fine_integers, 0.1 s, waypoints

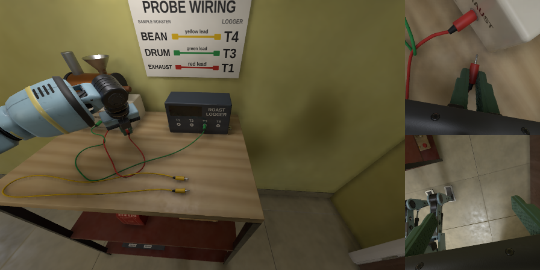R 278 -439 190, 0 0 -100, 0 -100 0, 110. L 631 346 43, 27 25 -93, 68 -73 0, 12. Base. Head 4 40. Camera 223 6 390, 76 6 -65, 7 -100 0
27761,-43891,19047,-31415,1,4,11000,63147,34606,4308,-27531,-10818,-5266,1156,0,0,0,727,7068

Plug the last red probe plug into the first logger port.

27758,-43890,19061,-31414,0,-1,11000,62699,33560,5243,-27643,-10623,-5328,0,-12,25,0,603,7068
